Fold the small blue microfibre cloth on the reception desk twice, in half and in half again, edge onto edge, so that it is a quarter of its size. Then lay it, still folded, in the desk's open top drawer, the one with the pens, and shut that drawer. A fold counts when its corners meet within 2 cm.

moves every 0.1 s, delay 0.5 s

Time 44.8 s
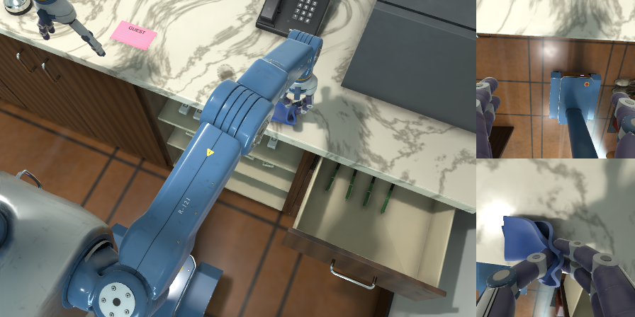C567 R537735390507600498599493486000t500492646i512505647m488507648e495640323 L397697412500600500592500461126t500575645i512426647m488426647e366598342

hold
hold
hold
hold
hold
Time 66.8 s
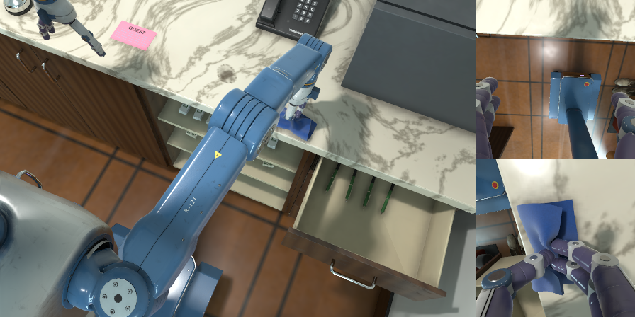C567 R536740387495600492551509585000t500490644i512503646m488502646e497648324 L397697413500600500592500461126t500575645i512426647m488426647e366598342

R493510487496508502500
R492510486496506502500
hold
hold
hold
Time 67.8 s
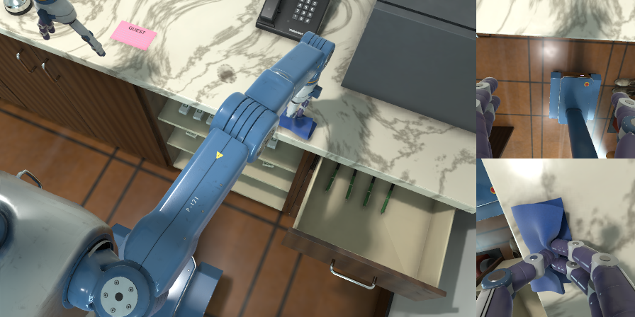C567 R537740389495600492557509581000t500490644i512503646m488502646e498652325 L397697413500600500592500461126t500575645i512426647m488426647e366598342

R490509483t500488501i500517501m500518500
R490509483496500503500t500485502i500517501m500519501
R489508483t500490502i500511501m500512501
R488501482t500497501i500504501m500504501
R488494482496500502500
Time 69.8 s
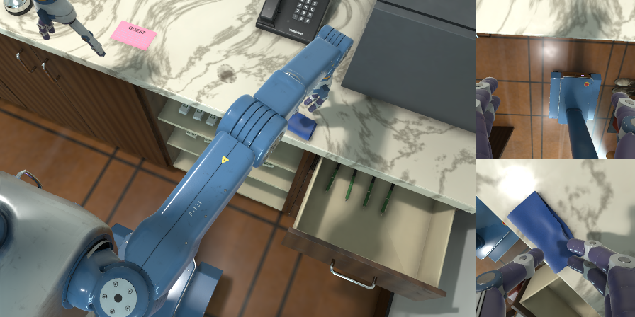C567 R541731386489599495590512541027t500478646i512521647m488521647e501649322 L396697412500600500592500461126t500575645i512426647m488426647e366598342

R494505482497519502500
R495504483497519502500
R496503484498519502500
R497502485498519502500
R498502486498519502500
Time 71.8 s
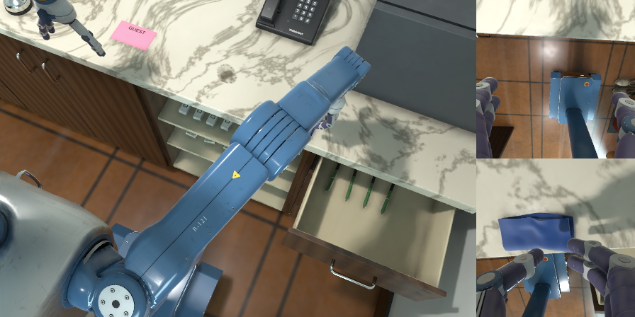C567 R546730378485599507586516451026t500478646i512521647m488521647e507637311 L397697413500600500592500461126t500575645i512426647m488426647e366598342

R501518492
R502526491499499501500
R502529491
R500526491
R498519492
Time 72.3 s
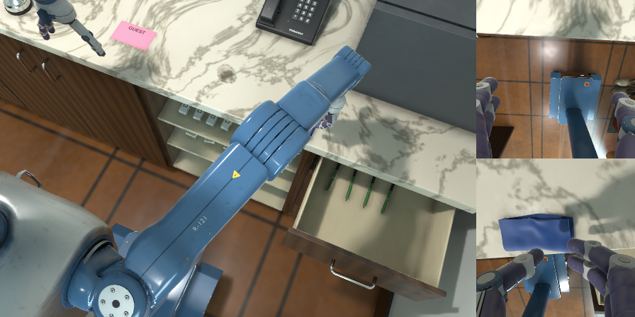C567 R546730379486599507586516451027t500478646i512521647m488521647e507637311 L397697413500600500592500461126t500575645i512426647m488426647e366598342

R496514493
R495512492
hold
R495506492
hold
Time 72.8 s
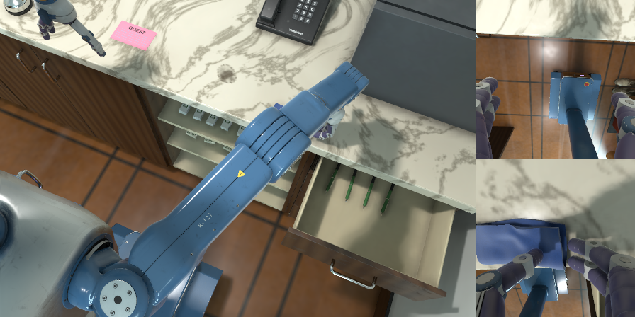C567 R548742378485599506586516452028t500477646i512522647m488522647e509646313 L397697413500600500592500461126t500575645i512426647m488426647e366598342

hold
Rt500506500i500497501m500496501
hold
Rt500506500i500496501
Rt500506499i500495500m500495500
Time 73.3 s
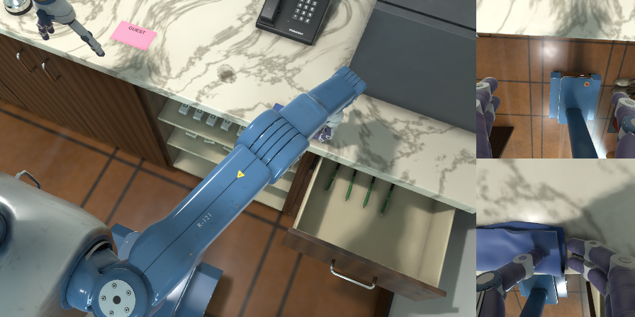C567 R548745378486599507586516452027t500477646i512521646m488521646e509648314 L396697412500600500592500461126t500575645i512426647m488426647e366598342

Rt500506499i500495500m500495500
Rt500506500i500495500m500495500
Rt500505500i500496500m500495500
Rt500505500i500495500m500495500
Rt500506500i500495500m500495500
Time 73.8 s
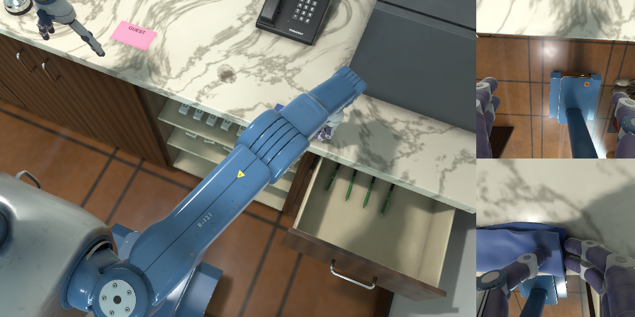C567 R549745378486599507586516452018t500482646i512518647m488517647e509648314 L396697412500600500592500461126t500575645i512426647m488426647e366598342

Rt500501500i500495500m500495500
Ri500495500m500494500
Rt500500499i500494499m500493499
Ri500493499m500493499
Ri500493499m500492499
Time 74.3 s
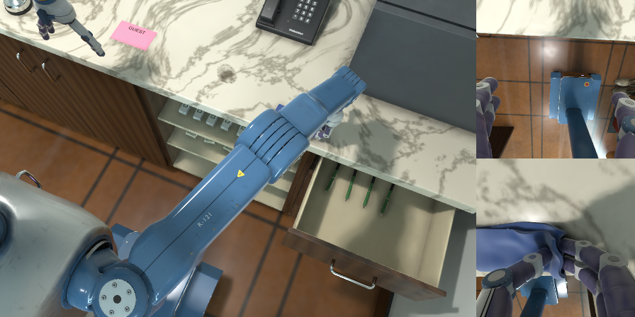C567 R548745378485599507586516452006t500488646i512511647m488511647e509648314 L396697412500600500592500461126t500575645i512426647m488426647e366598342

Ri500493499
Rt500509497i500494497m500493497
Rt500523490i500484492m500483491
Rt500533480i500476485m500475484
R494503492t500535477i500473483m500473482
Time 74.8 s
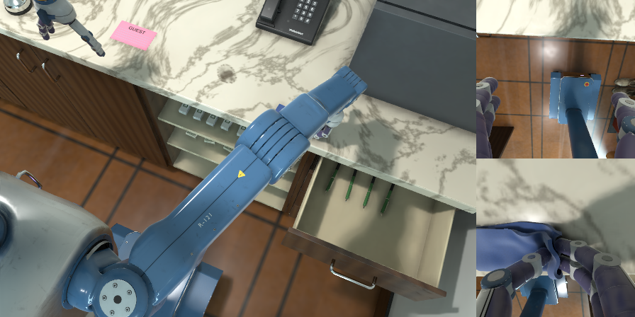C567 R548745378485599507586516452003t500486646i512507647m488506648e509648314 L396697412500600500592500461126t500575645i512426647m488426647e366598342

R493495493497500498500m500473483
R490486496496500495500t500534478i500474484
R485480500494501492500
R481478502493501490500
R479483503493500489500
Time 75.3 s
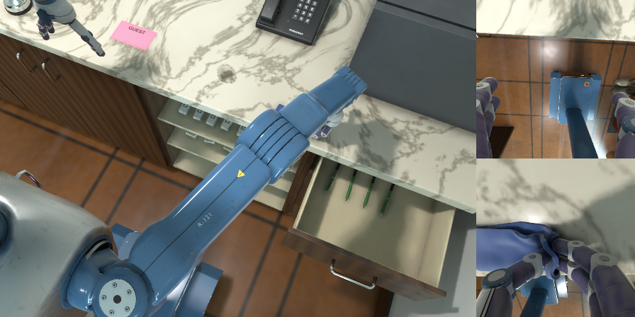C567 R548745378485599507586516452000t500488646i512504647m488504647e509648314 L396697412500600500592500461126t500575645i512426647m488426647e366598342

R481489502493500490500
R488496499495500494500
R494499496t500533479
hold
hold
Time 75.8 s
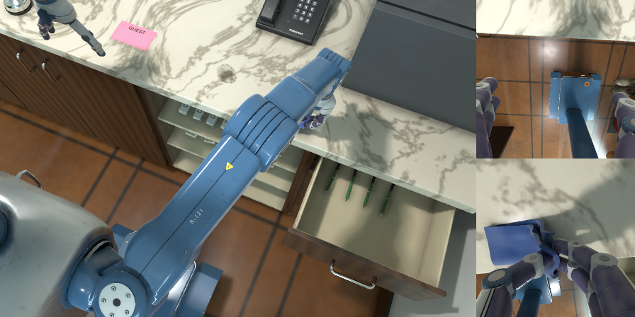C567 R544736381498600501587502451000t500489645i512504647m488503647e504640316 L396697412500600500592500461126t500575645i512426647m488426647e366598342

R492501497498500497500
R486502501496500494500
R481502505495500491500
R481504505494500491500
R482507503495500493500
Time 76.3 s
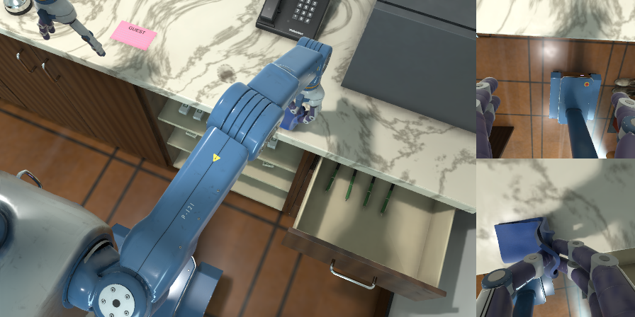C567 R540734383506600496587493452000t500489645i512504647m488503647e498637319 L397697413500600500592500461126t500575645i512426647m488426647e366598342

R486509501497500495500
R488510499498500497500
R491509498498500498500
R493506497
hold
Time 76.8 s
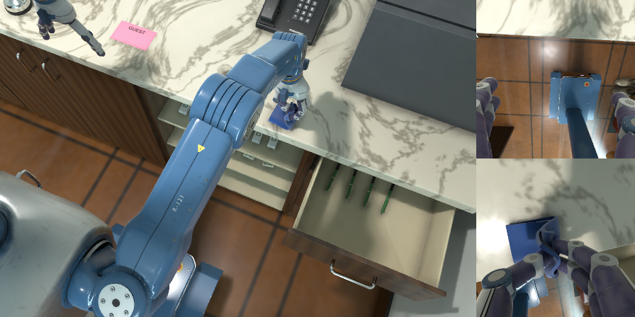C567 R534736386518598489586479453000t500489645i512504647m488503647e491637324 L396697413500600500592500461126t500575645i512426647m488426647e366598342

hold
hold
hold
hold
R497501494t500529482i500477486m500477486
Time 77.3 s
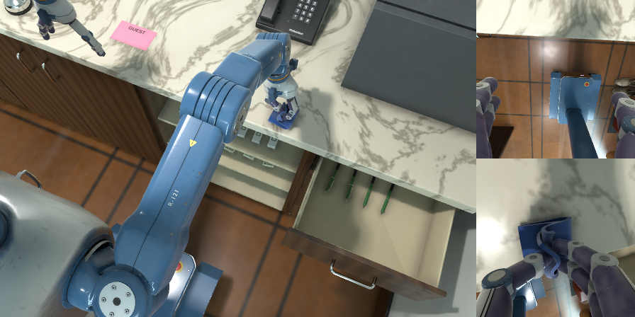C567 R530740388522596486585474453000t500489645i512504647m488503647e486641328 L396697413500600500592500461126t500575645i512426647m488426647e366598342

R495501495t500514492i500492494m500492494
R494502496t500496499i500510499m500511499
R494502496t500489501i500516500m500517500
R494501495t500486502i500516500m500517500
R493501495t500490501m500511500
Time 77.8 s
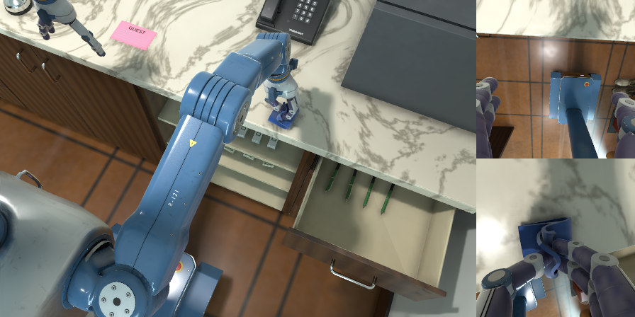C567 R530739388522597486585474453000t500489645i512504647m488503647e486640328 L397697412500600500592500461126t500575645i512426647m488426647e366598342

R493501495t500497500i500504500m500504500
R492501495
R490497497
R489491498t500507498i500495499m500495499
R492482497t500513496i500491497m500490497
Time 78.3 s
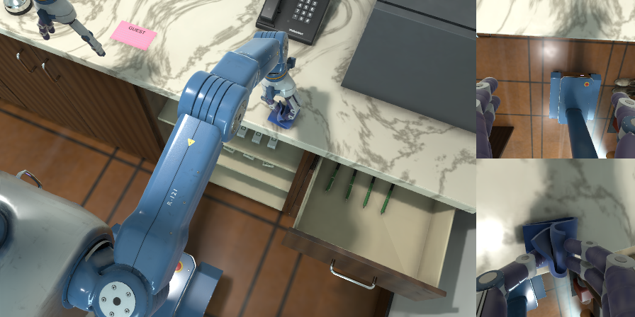C567 R529739389522597486585474453024t500479645i512520646m488520647e485641328 L397697413500600500592500461126t500575645i512426647m488426647e366598342

R497476494500500502500t500513496i500490497m500490497
R501478491t500495502i500503501m500503501
R503484489500500502500
R502492490t500490503
Ri500503501
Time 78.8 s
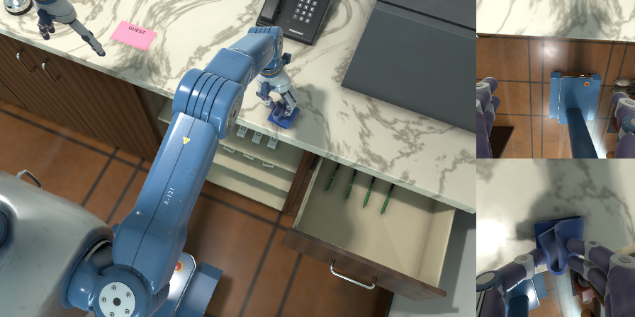C567 R525737391522597487585474453022t500481644i512520646m488520646e483640329 L397697413500600500592500461126t500575645i512426647m488426647e366598342

hold
hold
R496510495t500494500i500506500m500507500
R495518495499499500500t500492500i500508500m500509500
R494524496m500507500
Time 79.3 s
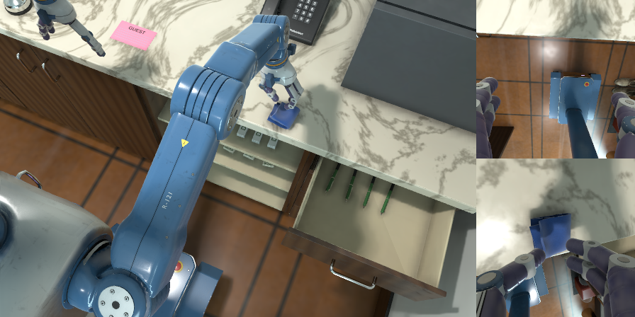C567 R527727390520597488585477453023t500480645i512520646m488520646e483633326 L397697412500600500592500461126t500575645i512426647m488426647e366598342

R495522497
R496520496
R497516494
R497515493
R497514494
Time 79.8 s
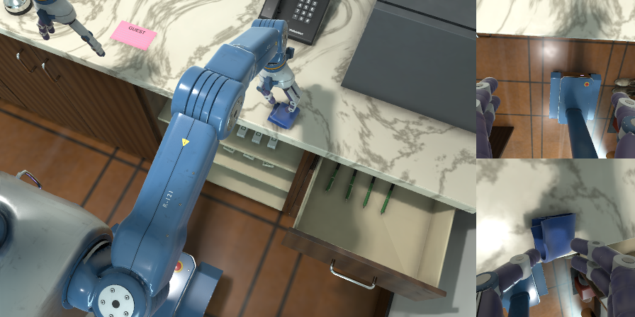C567 R526732390520597487585476454037t500472645i512526646m488527646e483636327 L396697412500600500592500461126t500575645i512426647m488426647e366598342

R498514494
R498512493499499501500
R497508493
R497505492499500500500
R497505492
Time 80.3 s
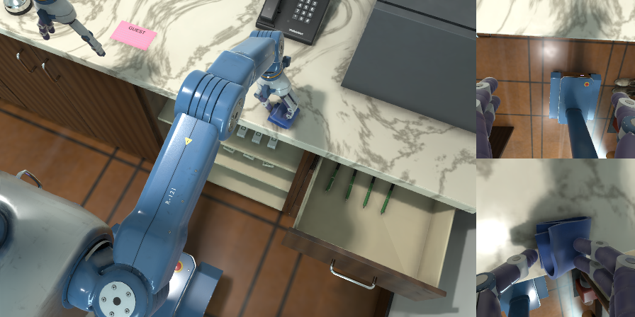C567 R525741391520597488585476454041t500470645i512529646m488529646e484641329 L397697412500600500592500461126t500575645i512426647m488426647e366598342

Rt500498500
Rt500504500i500495500m500495500
hold
hold
Rt500504501i500495500m500495500
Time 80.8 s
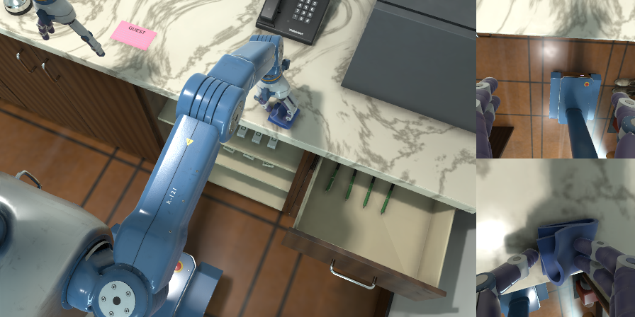C567 R525744391520597488586477454041t500471645i512529646m488529646e484644330 L396697412500600500592500461126t500575645i512426647m488426647e366598342

Ri500495500m500495500
Rt500504500i500495500m500495500
Rt500505500i500495500m500495500
Rt500505500i500495500m500495500
Rt500505500i500494500m500494500
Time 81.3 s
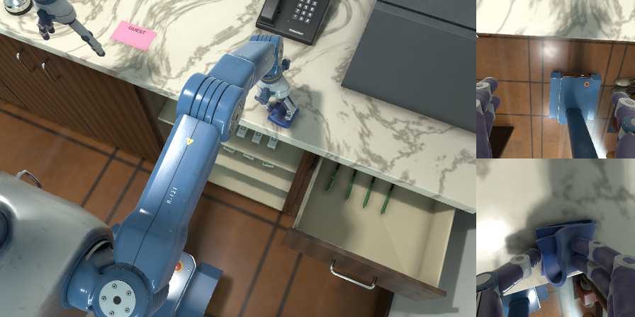C567 R526744391521597488586476454034t500475645i512526647m488525647e484644330 L396697412500600500592500461126t500575645i512426647m488426647e366598342

Rt500505500i500494500m500494500
Rt500505500i500493500m500494500
Rt500505500i500493499m500493499
Rt500505500i500492499m500493499
Rt500506500i500492499m500492499
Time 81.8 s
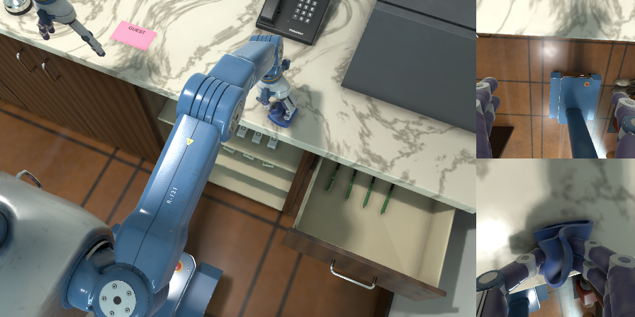C567 R526744391521597488586476454023t500481646i512522647m488521647e484644330 L396697412500600500592500461126t500575645i512426647m488426647e366598342

Rt500506499i500497499m500496499
Rt500505499i500498499m500498499
Rt500505498i500493498m500494498
Rt500508496i500490497m500491497
R497504491t500510495i500488496m500488496
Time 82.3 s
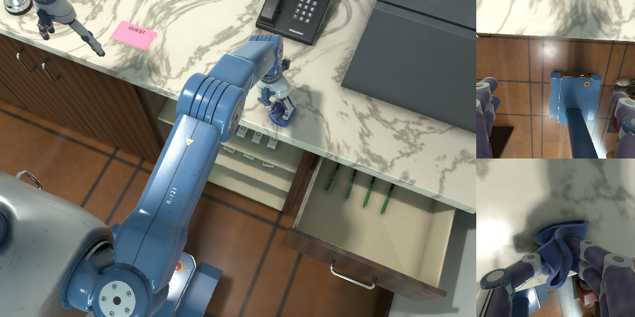C567 R526744391521597488586476454013t500487646i512517648m488517648e484644330 L396697412500600500592500461126t500575645i512426647m488426647e366598342

R499499491
R500492491
R501485491
R501480490m500491497
R500475490
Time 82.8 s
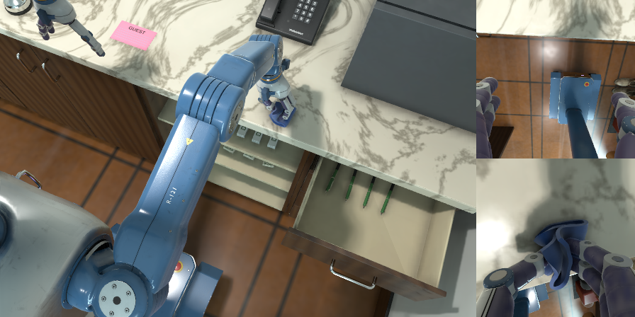C567 R526744391521597488586476454010t500490646i512517648m488516648e484644330 L396697412500600500592500461126t500575645i512426647m488426647e366598342

R498472491
R497474492
R496481492
R497491492
hold
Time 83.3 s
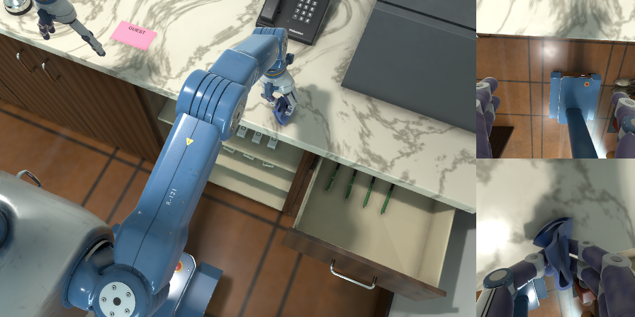C567 R527738391521597488586476454007t500490645i512515647m488514647e484640328 L397697413500600500592500461126t500575645i512426647m488426647e366598342

hold
hold
hold
hold
R504501487500500500500
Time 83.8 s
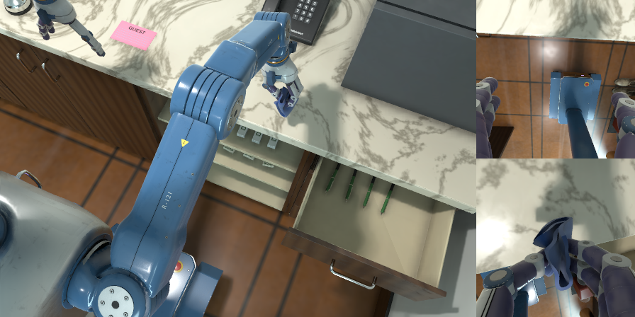C567 R528725391521597488586476454007t500490645i512515647m488514647e484633326 L396697412500600500592500461126t500575645i512426647m488426647e366598342

R512501479500500499500
R523501468499499498500
R530501460499499497500
R534501455499499496500
R535502454498499496500
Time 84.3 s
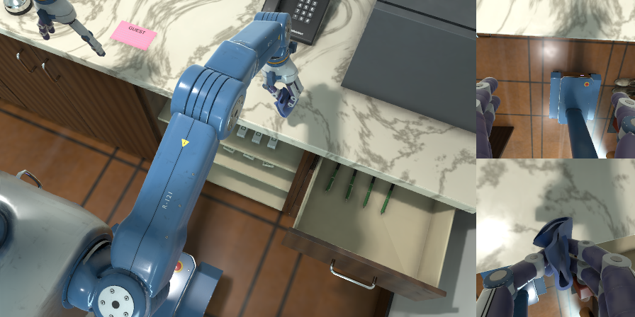C567 R528726390520597488586476454007t500490645i512515647m488514647e484633326 L396697413500600500592500461126t500575645i512426647m488426647e366598342

R535502454498499496500
R536501453498499496500
R536501453498499496500
R536501452498499496500
R537501451497499496500
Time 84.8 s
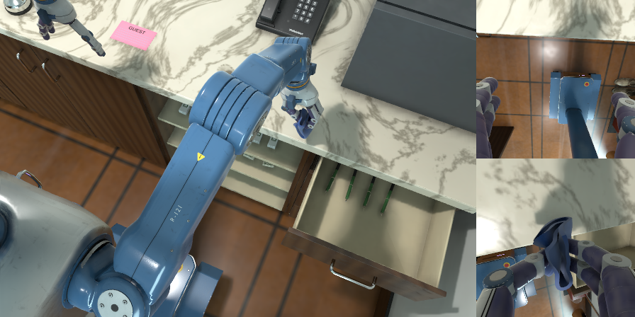C567 R541727373524596487586473456007t500490645i512515647m488514647e492626317 L397697412500600500592500461126t500575645i512426647m488426647e366598342

R536501451497500496500
R536501450497500496500
R536501450497499496500
R536501450497499496500
R536501449497500496500
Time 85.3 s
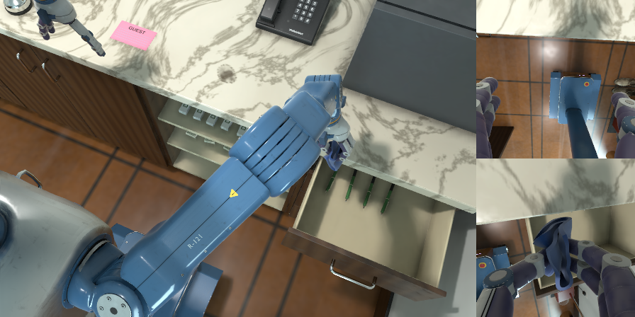C567 R559729351529595486585468459007t500490645i512515647m488514647e507623300 L397697413500600500592500461126t500575645i512426647m488426647e366598342

R535500449497500496500
R535503449497499496500
R531513453497499496500
R526525459
R516536472498501498500
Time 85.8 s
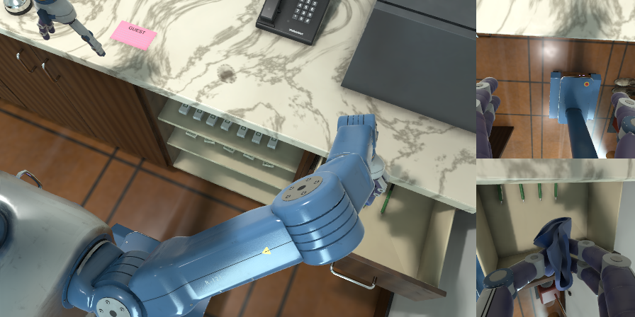C567 R578731329534593484585462462007t500491645i512515647m488514647e521628278 L397697412500600500592500461126t500575645i512426647m488426647e366598342

R507544483
R501546491
R498546494
R498543495
R498542495
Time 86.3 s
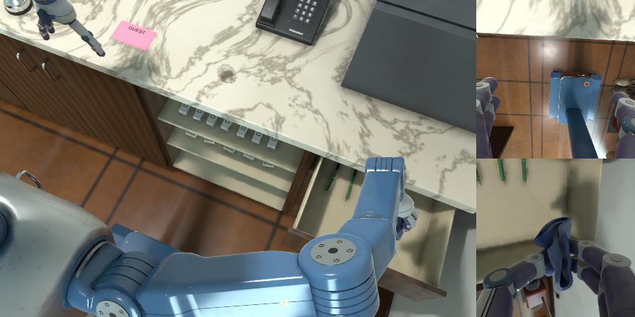C567 R593737310538591483584458465007t500491645i512515647m488514647e529640260 L397697412500600500592500461126t500575645i512426647m488426647e366598342

R499540495
R499538495
R498537495
R496535496
R493528497
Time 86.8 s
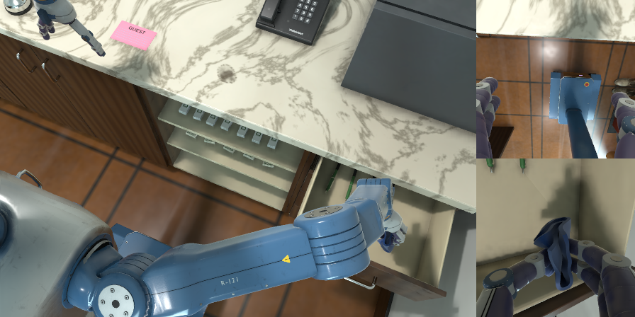C567 R596762307539590481583457465007t500491645i512515647m488515647e531650275 L396697413500600500592500461126t500575645i512426647m488426647e366598342

R490522498
R489515499
R488512499
R489508499
R490505499
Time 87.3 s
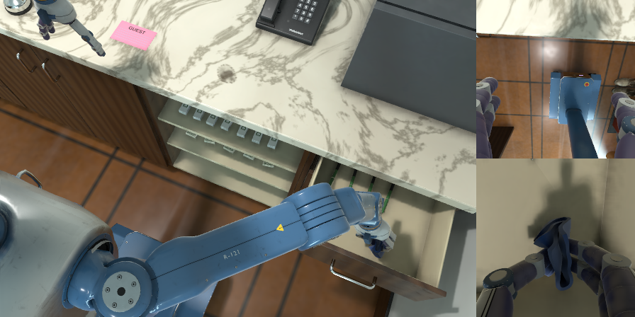C567 R596786307539590481583457465007t500491645i512515647m488515647e528667289 L397697413500600500592500461126t500575645i512426647m488426647e366598342

R492501497500500499500
hold
hold
hold
hold
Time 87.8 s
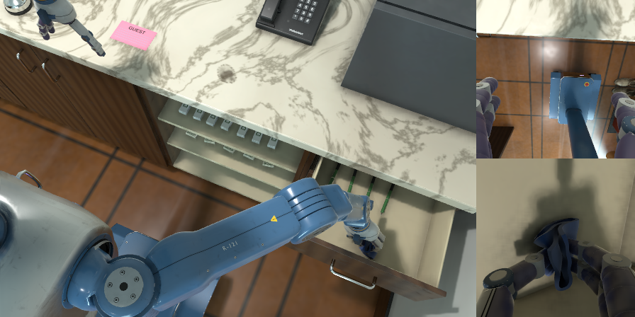C567 R593795309539590481583457465007t500491645i512515647m488515647e525675295 L397697413500600500592500461126t500575645i512426647m488426647e366598342

R496496496t500508497
R495495497t500502499i500496498m500496498
R493494497t500491500i500504499m500504499
R492494497t500485500i500509499m500510499
R492494497t500485500i500510500m500510499
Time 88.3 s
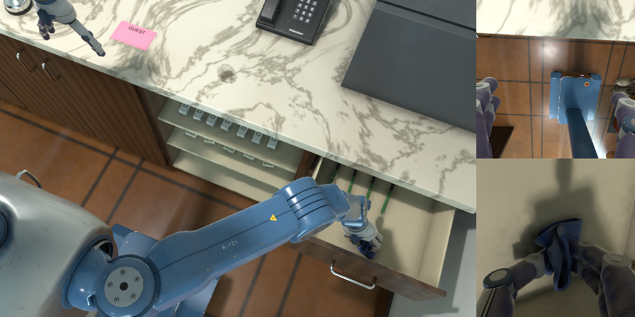C567 R592795309539590482583457465007t500491645i512515647m488515647e525676295 L397697412500600500592500461126t500575645i512426647m488426647e366598342

R492494497t500489500m500508500
R492494497t500496500m500503500
R491494498i500501500
R488492499
R486488500
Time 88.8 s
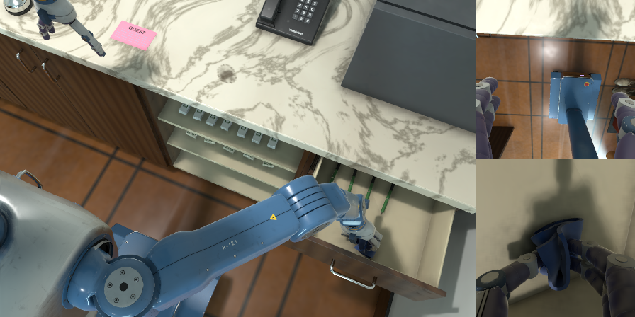C567 R590795310539590482583457465023t500480645i512520646m488520646e525675296 L397697412500600500592500461126t500575645i512426647m488426647e366598342

R485483500
R486477500
R489468498
R494460495
R497452494
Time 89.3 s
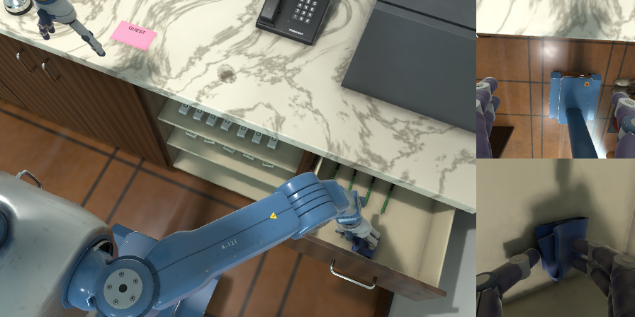C567 R587793311539590481583457465035t500473645i512525647m488525646e525672296 L397697412500600500592500461126t500575645i512426647m488426647e366598342

R498448493
R498446493
R498446493
R499447493
R499451492
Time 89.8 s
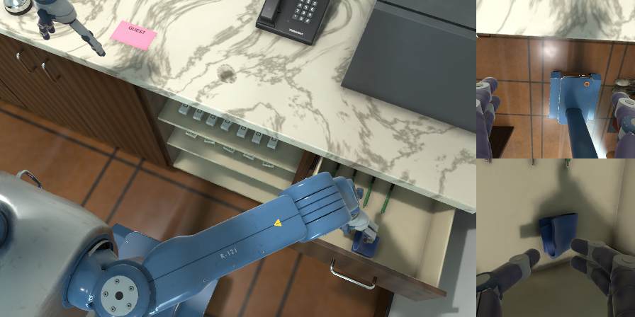C567 R583782313540590482583456465035t500473645i512525647m488525646e527659291 L397697413500600500592500461126t500575645i512426647m488426647e366598342

R499461491
R499472491
R499484492
hold
hold
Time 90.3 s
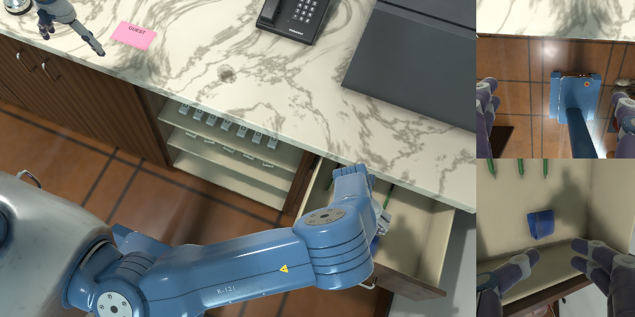C567 R583753313540590483583456465035t500473645i512525647m488525646e529643272 L397697412500600500592500461126t500575645i512426647m488426647e367599342

hold
R499507493500500502500
R500517493501500505500
R502530493502501509500
R502538493504501511500
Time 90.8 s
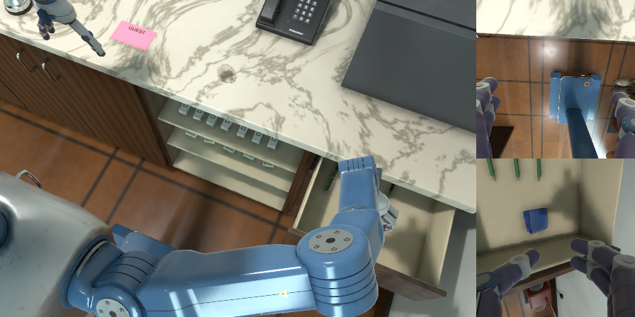C567 R583744313540590482583456465035t500473645i512525647m488525646e529640263 L397697412500600500592500461126t500575645i512426647m488426647e366598342

R502544494504500512500
R502545494504500512500
R502544494504501512500
R501542495504501510500
R499536497503500506500
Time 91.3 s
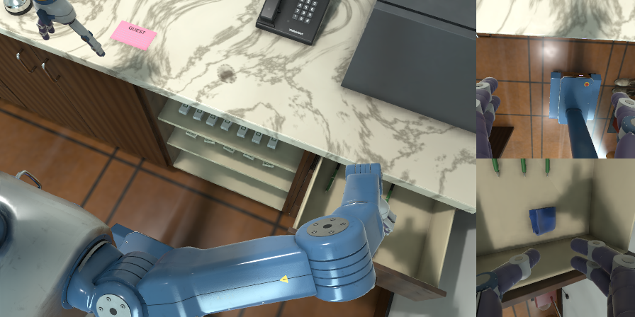C567 R584754313531594483586465463035t500473645i512525647m488525646e530642268 L396697412500600500592500461126t500575645i512426647m488426647e366598342

R497531497
R496526496
R496521495
R495515495
R494509495
